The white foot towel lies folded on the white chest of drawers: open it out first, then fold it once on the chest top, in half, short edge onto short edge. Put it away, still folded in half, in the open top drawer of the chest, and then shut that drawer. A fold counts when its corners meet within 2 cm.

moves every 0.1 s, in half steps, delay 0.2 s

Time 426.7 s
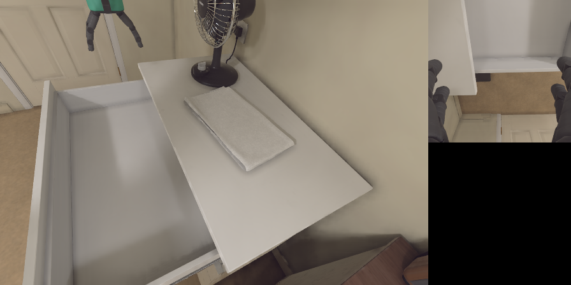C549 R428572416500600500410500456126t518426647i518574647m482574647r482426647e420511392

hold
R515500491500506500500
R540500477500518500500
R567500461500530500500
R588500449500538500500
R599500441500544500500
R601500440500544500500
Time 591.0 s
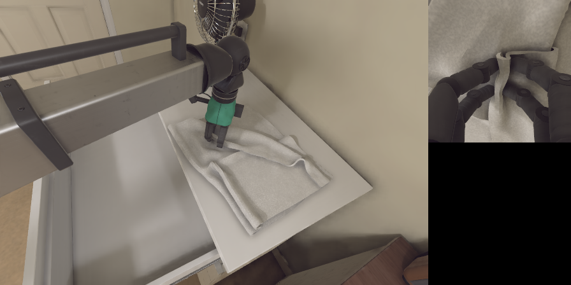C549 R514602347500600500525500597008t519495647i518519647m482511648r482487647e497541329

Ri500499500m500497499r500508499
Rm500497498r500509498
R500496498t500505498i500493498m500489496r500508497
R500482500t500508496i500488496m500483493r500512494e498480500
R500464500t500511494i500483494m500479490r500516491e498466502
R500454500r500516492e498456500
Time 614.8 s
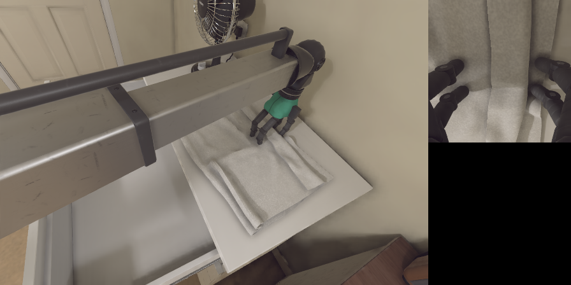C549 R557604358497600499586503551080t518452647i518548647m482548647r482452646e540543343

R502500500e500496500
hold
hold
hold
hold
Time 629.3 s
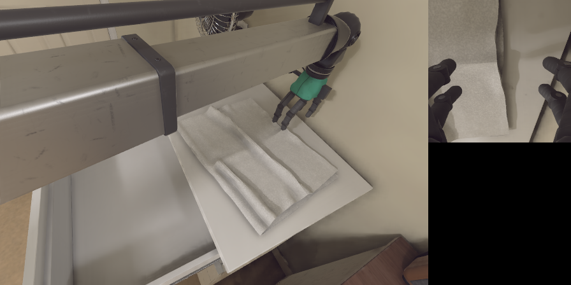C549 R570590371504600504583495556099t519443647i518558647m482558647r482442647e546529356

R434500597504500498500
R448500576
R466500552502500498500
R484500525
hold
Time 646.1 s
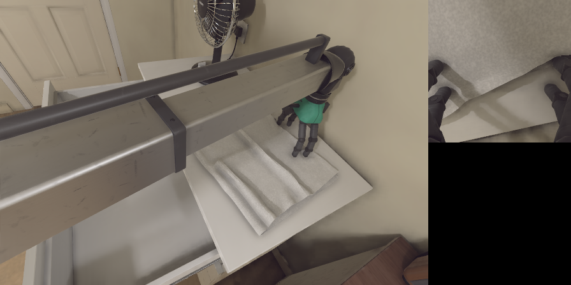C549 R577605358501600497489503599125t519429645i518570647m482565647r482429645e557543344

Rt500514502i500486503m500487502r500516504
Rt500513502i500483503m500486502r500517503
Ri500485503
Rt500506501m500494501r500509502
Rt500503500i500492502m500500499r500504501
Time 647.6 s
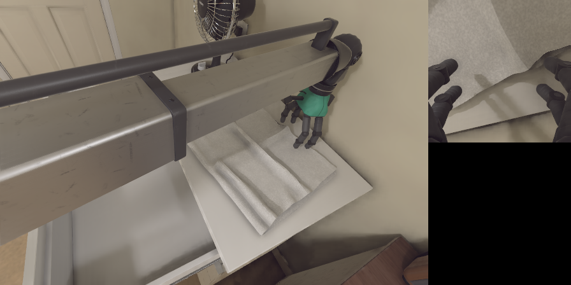C549 R577596358501600497489503599102t519442647i518560647m482557647r482441647e557535345

Rt500497500m500503500
Rt500499500
hold
Rt500501500
R500494500
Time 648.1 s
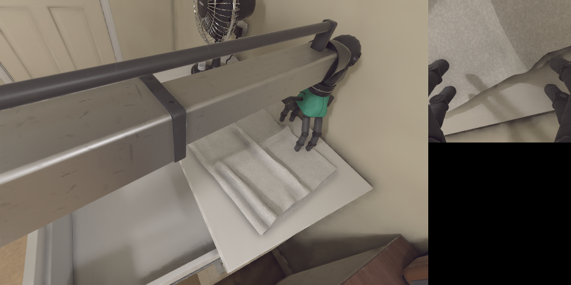C549 R577599358501600497489503599114t519434647i518564647m482565647r482435647e557538345

R500484500e500484500
R500472500e500472500
R500460500e500462500
R500448500e500458500
R500442500e500456500
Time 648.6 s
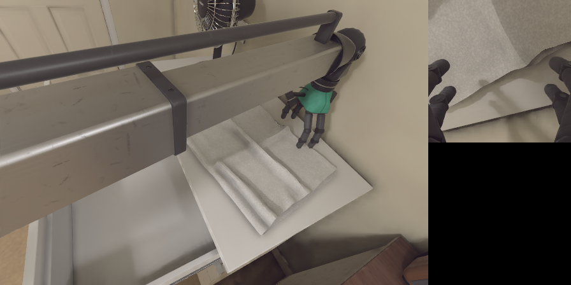C549 R577593358501600497489503599113t519435647i518564647m482565647r482435647e557532345

R500444500e500458500
R500446500e500458500
R500444500e500458500
R500442500e500458500
R500446500e500458500
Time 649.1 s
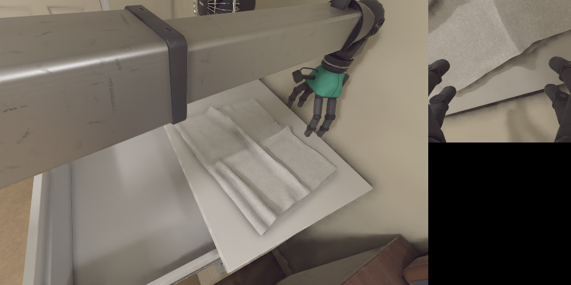C549 R577581358501600496489504599113t519435647i518564647m482565647r482435647e557519345

R500444500e500458500
R500444500e500458500
R500444500e500458500
R500446500e500458500
R500454500e500458498
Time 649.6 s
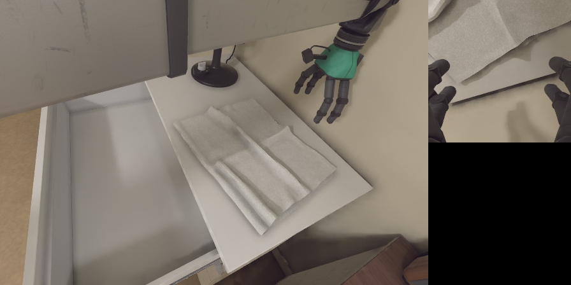C549 R577568358501600496489504599113t519435647i518564647m482565647r482435647e557507345

R500468500e500468498
hold
hold
hold
hold
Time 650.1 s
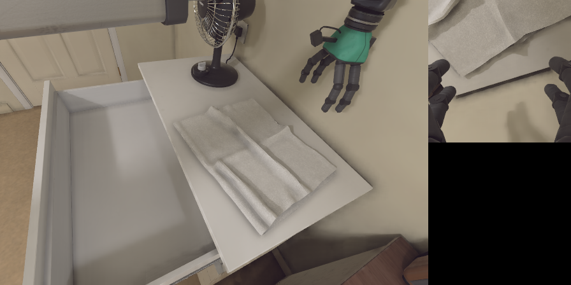C549 R577562358501600497489503599113t519435647i518564647m482565647r482435647e557500345

hold
R496500502500492500500
R490500503502484500500
R484500503502478502500
R482500505502472502500
R480500504502468500500
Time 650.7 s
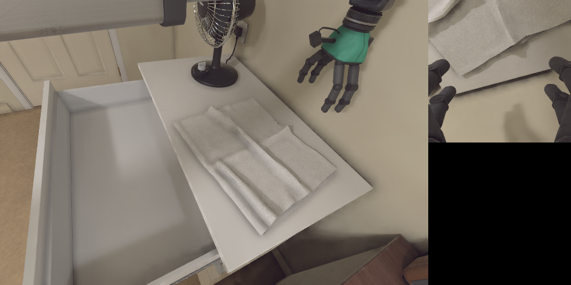C549 R576562358501600498481503598113t519435647i518564647m482565647r482435647e555500344

R480500504502468500500
R480500504502470502500
R480500504502472502500
R484500505502476500500
R490500503502484500500
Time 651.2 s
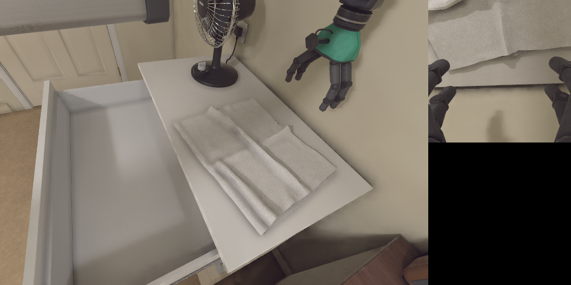C549 R570562359500600499453500588113t519435647i518564647m482565647r482435647e550500344

R496500502500492500500
hold
hold
hold
R497500510500518500500t500508500i500492500m500492500r500509500
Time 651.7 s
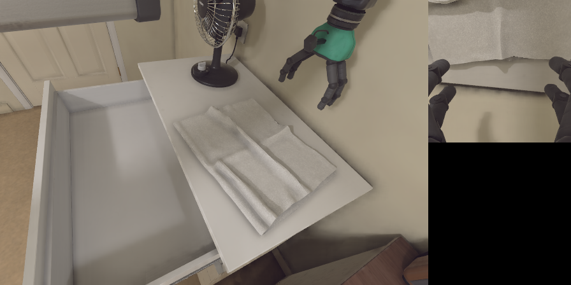C549 R568562360500600500444500583113t519435647i518564647m482565647r482435647e549500344

R492500521500536500500t500512500i500488500m500488500r500512500
R490500531502552500500i500488500m500489500r500512500
R487500537502564498500t500506500i500488500m500489500r500512500
R485500539500570498500t500504500i500488500m500488500r500512500
R485500541502570500500t500505500i500488500m500488500r500512500
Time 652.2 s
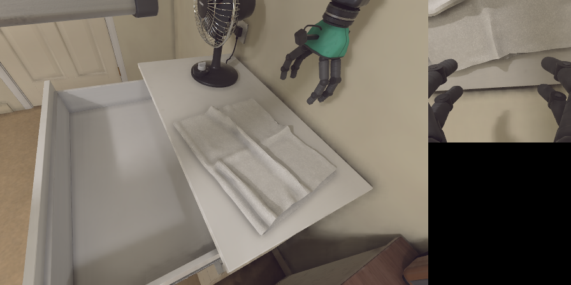C549 R566562365500600501473499596090t519446647i518553647m482554647r482447647e546500350

R487500541502570500500t500507500i500488500m500488500r500512500
R487500539502572500500t500508500i500488500m500488500r500512500
R487500541502572500500t500509500i500490500m500489500r500510500
R485500541502570500500t500509500i500495500m500495500r500505500
R485500541502570500500t500512500i500497500m500496500r500503500
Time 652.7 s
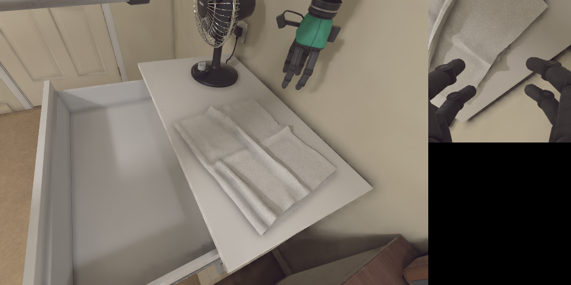C549 R562562377501600501540498592063t519456647i518535647m482536647r482465647e543500360

R487500539504568500500t500502499i500496499m500496499r500504499
R492500531504554500500t500504499i500490498m500489498r500510498
R492500521502536500500t500501500i500499500m500499500r500501500
R495500510500518500500t500506500i500497500m500497500r500503500
Rt500502501i500505501m500505501r500496501
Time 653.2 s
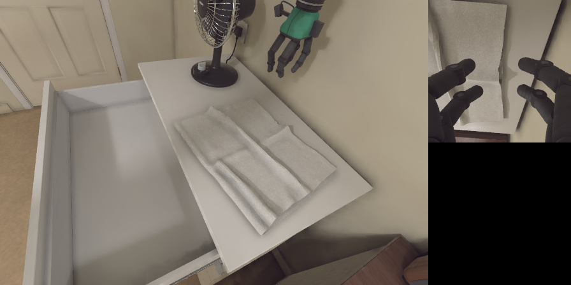C549 R559562387502600503584497554044t519466646i518526646m482526646r482474645e539500368

Rt500502501
R500500500500500500500
Rt500501500m500501500
Rr500499500
R502508500e500508498
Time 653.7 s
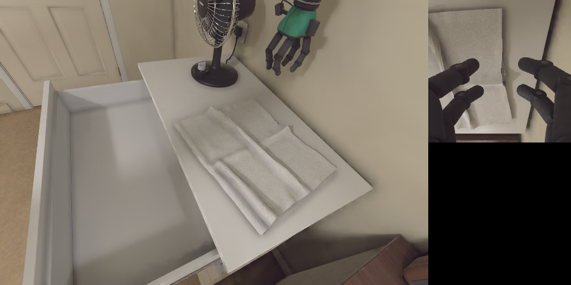C549 R558562387502600502587497550044t519470647i518530647m482530647r482471646e539500368

R502520500e500520498
R500534500e498534498
R500546500e498540500
R500556500e500544500
R500556500e500544500
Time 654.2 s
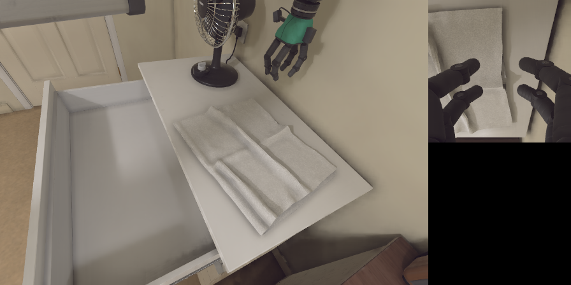C549 R559568387502600502587497550044t519470647i518530647m482530647r482470646e539507368

R500556500e498542500
R500556500e498542500
R500556500e498542500
R500556500e498542498
R500556500e498542498
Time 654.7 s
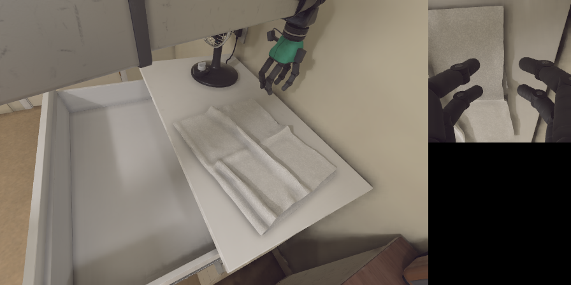C549 R559581387502600502587497550044t519470647i518530647m482530647r482470646e539520369

R500556500e498542498
R500552500e498542498
R500542500e498542498
R500524500e498524498
hold
